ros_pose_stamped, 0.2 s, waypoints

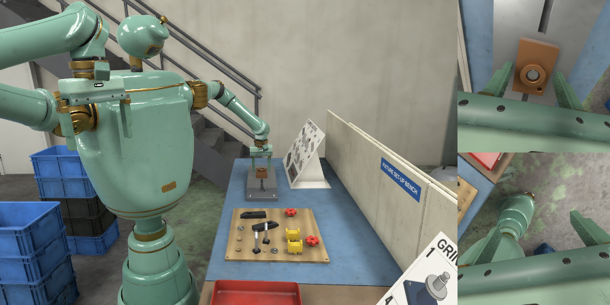R 328 -291 450, 0 0 -100, 0 -100 0, 110. L 100 617 65, 0 0 -100, -82 -57 0, 65. Base. Camera 925 -584 588, -63 73 -28, 76 64 -4
right_pose: {position: {x: 0.3282, y: -0.2914, z: 0.4504}, orientation: {x: 1.000, y: 0.000, z: 0.001, w: 0.000}}
right_gripper: {position: 0.1100}
left_pose: {position: {x: 0.0997, y: 0.6169, z: 0.0650}, orientation: {x: -0.886, y: 0.463, z: -0.002, w: 0.000}}
left_gripper: {position: 0.0649}
base: {forward: 0.0000, left: 0.0000, turn_left: 0.000}

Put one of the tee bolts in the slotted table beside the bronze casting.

right_pose: {position: {x: 0.3281, y: -0.2914, z: 0.4506}, orientation: {x: 1.000, y: 0.000, z: 0.001, w: 0.000}}
left_pose: {position: {x: 0.1118, y: 0.6002, z: 0.0837}, orientation: {x: -0.886, y: 0.464, z: -0.001, w: 0.000}}
base: {forward: 0.0002, left: 0.0000, turn_left: 0.000}
